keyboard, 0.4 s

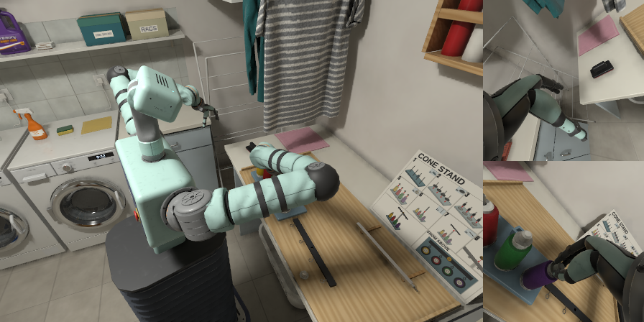R 131 695 756, 0 100 0, 95 0 31, 9, tips 11 26 105, 20 47 106, 5 50 105. L -193 634 1181, 0 100 0, -63 -1 -77, 81, tips 13 10 103, 18 -89 104, 3 -90 105. Base. Camera 861, -3 60 80, 100 6 0

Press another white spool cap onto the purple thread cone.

R> z8 thumb 0 -6 0 index 0 6 0 middle 0 6 0
